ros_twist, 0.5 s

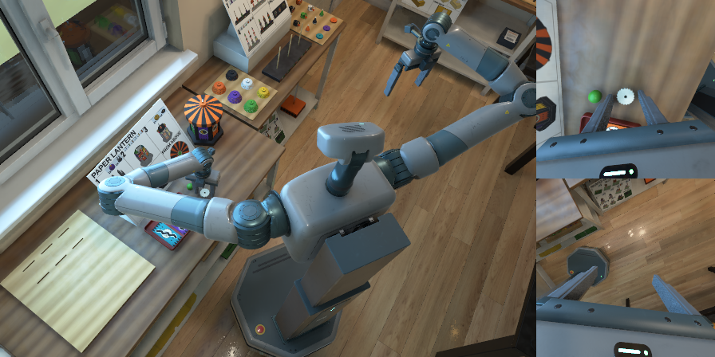R 360 -483 475, 0 0 -100, 0 -100 0, 128. L 454 259 16, 0 0 -100, -59 -81 0, 58. Base. Camera -291 456 1490, 42 -28 -87, -41 -91 9

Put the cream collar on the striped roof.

right_twist: {linear: {x: 0.000, y: 0.000, z: 0.000}, angular: {x: 0.00, y: 0.00, z: 0.00}}
right_gripper: {position: 0.128}
left_twist: {linear: {x: 0.001, y: -0.001, z: -0.001}, angular: {x: 0.00, y: 0.00, z: 0.00}}
left_gripper: {position: 0.019}
cmd_vel: {linear: {x: 0.000, y: 0.000}, angular: {z: 0.000}}
